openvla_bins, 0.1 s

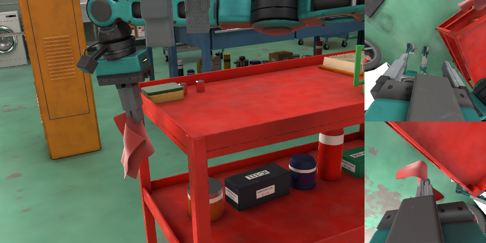R -93 -12 770, 19 91 37, 93 -4 -37, 2. L -2 -106 443, 7 94 33, 40 -33 85, 94. Camera 1094, -7 -94 -33

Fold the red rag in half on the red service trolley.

128 128 128 128 128 128 0 128 128 128 128 128 128 255
